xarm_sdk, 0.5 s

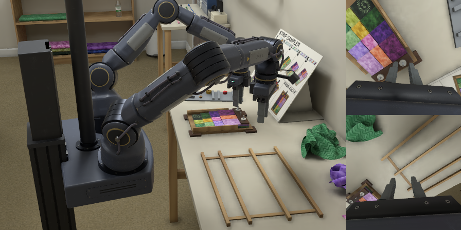R 510 -214 1016, 0 0 -100, -66 -75 0, 37. L 578 108 920, 0 0 -100, 77 64 0, 25. Base. Camera -131 -1337 1629, 26 86 -43, 95 -30 -1
right.set_servo_cartesian([510.4, -214.1, 1015.6, -179.8, -0.1, -41.5])
right.set_gripper_position(286)
left.set_servo_cartesian([578.0, 108.0, 920.1, -180.0, 0.1, 129.7])
left.set_gripper_position(197)
base.move(0.0, 0.0, 0.0)

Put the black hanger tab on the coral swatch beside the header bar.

right.set_servo_cartesian([510.1, -213.9, 1015.9, -179.9, -0.1, -41.5])
left.set_servo_cartesian([529.2, 208.6, 938.2, -180.1, 0.1, 139.9])
left.set_gripper_position(243)
